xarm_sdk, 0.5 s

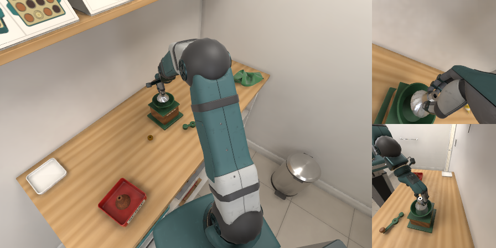R 700 1 187, 0 0 -100, 100 -3 0, 21, tips 17 28 124, 24 63 125, 6 65 125. Camera 10 145 803, 58 -23 -78, -37 -93 0
arm.set_servo_cartesian([699.9, 1.0, 186.7, 179.7, -0.1, 88.5])
arm.set_gripper_position(185)
arm.move_thumb(16.6, 28.4, 123.9)
arm.move_index(23.9, 63.5, 125.4)
arm.move_middle(6.1, 65.0, 125.2)

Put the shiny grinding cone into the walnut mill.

arm.set_servo_cartesian([700.2, 1.1, 146.1, 179.7, -0.2, 88.6])
arm.set_gripper_position(53)
arm.move_thumb(18.7, 52.5, 115.1)
arm.move_index(22.2, 50.3, 120.5)
arm.move_middle(6.0, 53.4, 120.2)
